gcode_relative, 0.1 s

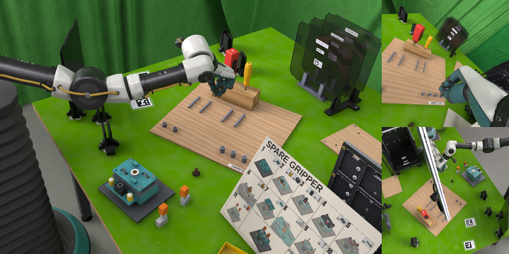R 667 -438 298, 1 0 -100, 100 -2 1, 0, tips 15 44 123, 23 49 125, 6 49 125, -10 41 60, -22 40 54. Base. Camera -92 -1220 1088, 48 58 -66, 78 -62 3

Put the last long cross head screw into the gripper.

G91 G1 X0.1 Y0.0 Z5.6
M100 (ring) -1.0 0.0 -1.1
